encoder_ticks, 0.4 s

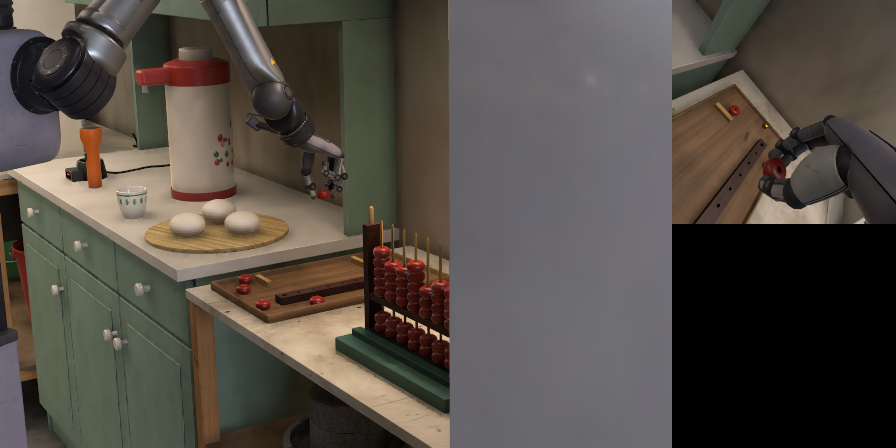R joints 139 4 -26 120 -32 20 39, 466 -325 186, 1 0 -100, 92 -39 0, 17, tips 13 23 104, 20 51 105, 5 54 105, -9 35 47. Torso joints 831. Base. Camera -1053 -1510 628, 77 59 -25, 60 -80 -3
3632,2097,1757,3411,1681,2273,2496,17,13,23,104,20,51,105,5,54,105,-9,35,47,831,0,0,2048

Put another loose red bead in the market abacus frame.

3827,2272,1631,3441,1485,2197,2440,2,13,35,101,19,46,104,5,47,102,-8,35,48,831,0,0,2048
